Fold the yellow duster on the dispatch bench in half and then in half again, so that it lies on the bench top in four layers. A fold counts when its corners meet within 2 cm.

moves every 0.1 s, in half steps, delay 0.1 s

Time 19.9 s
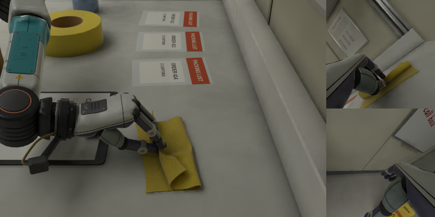C533 R425561288500600500570500428093t515490622i521603619m504605623r487605619l472601598e332513269 L495599373566574510427567488000t517454622i521440622m504450624r488451620l472449606e427557443

L497498501
hold
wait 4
L497496501l501502500
L496494499t499496498m500502498r500498500l501500500
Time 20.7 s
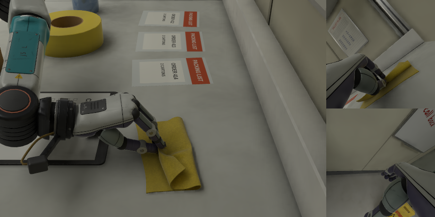C533 R425561288500600500570500428093t515490622i521603619m504605623r487605619l472601598e332513269 L495599373566574510427567488000t517454622i521440622m504450624r488451620l472449606e427557443

L494492498t498505500i500501500m500494500r500492500l499493502
L491492499t498506500i500504499m500494499r500495499
L489490498t498510501i500501500m500491500r500491500l500492501
L488488499t499506501i500501500m500496499r500496500
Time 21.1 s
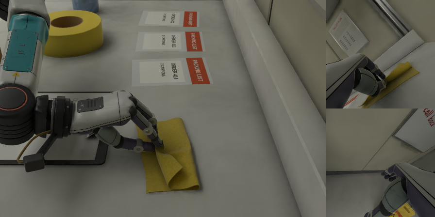C533 R425561288500600500570500428093t515490622i521603619m504605623r487605619l472601598e332513269 L494598373566574510427567488000t516457621i521441622m504446624r488446620l472444607e427557444

L491484499t500506500i500496501m500495499r500494500l501495500
L493480500t500507500i500494501m500494499r500493500l500493500
L496486499t500509500i500491501m500491500r500492500l500492500
Lt500509500i500491500m500491500r500490500l501493500
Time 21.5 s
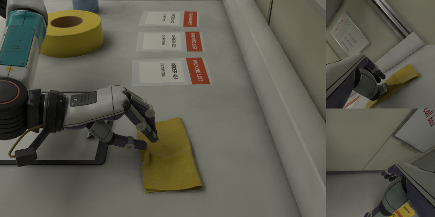C533 R425561288500600500570500428093t515490622i521603619m504605623r487605619l472601598e332513269 L492595372566574510427567488009t515464622i521440622m504440623r488440620l473439608e427556444

Li500494500l500495500
Ll500495500
Lr500499500
L499500502502502501500t500502500i500499500m500499500r500499500
